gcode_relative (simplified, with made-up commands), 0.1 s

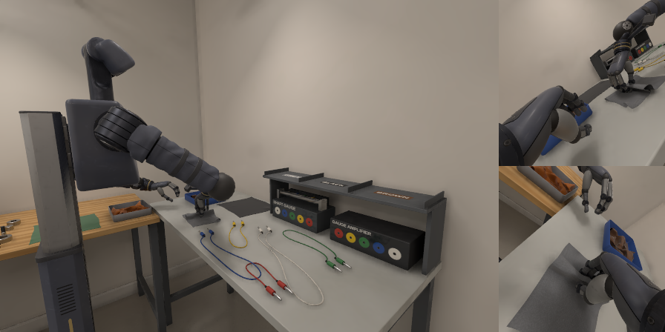R 427 105 15, -1 0 -100, 6 100 0, 1, tips 16 44 121, 21 59 124, 4 60 124, -13 59 121, -28 61 109. L 366 319 73, 48 -40 -78, -72 33 -61, 25, tips 15 -27 125, 21 -67 126, 4 -67 126, -13 -67 122, -28 -70 109. Base. Camera -33 -955 432, 58 80 -15, 81 -59 -2

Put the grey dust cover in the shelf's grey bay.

T1 G91 G1 X0.0 Y0.0 Z0.0 A0.0 B0.0 C0.0 S0.0
T2 G91 G1 X0.0 Y0.0 Z0.0 A0.0 B0.0 C0.0 S25.6
